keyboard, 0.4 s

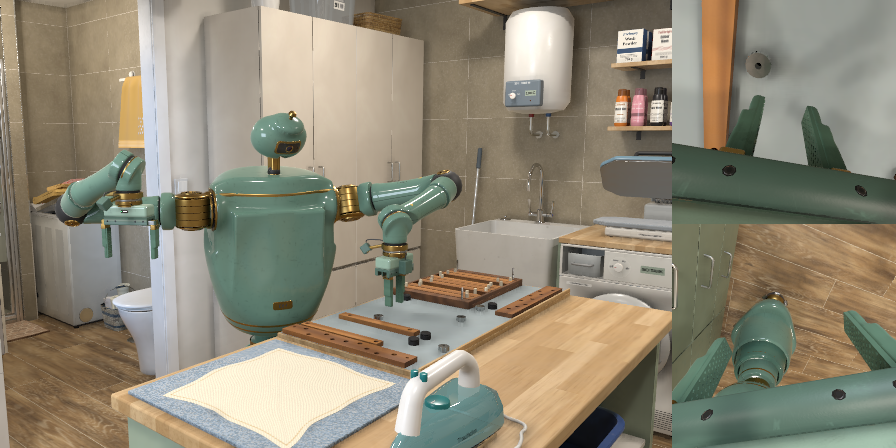R -507 285 1479, 0 100 0, -99 0 14, 110. L 153 430 1568, 0 100 1, 65 -1 76, 38. Base. Camera 497, 0 14 99, 100 0 0

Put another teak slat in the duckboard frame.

L> a39 f15 s46
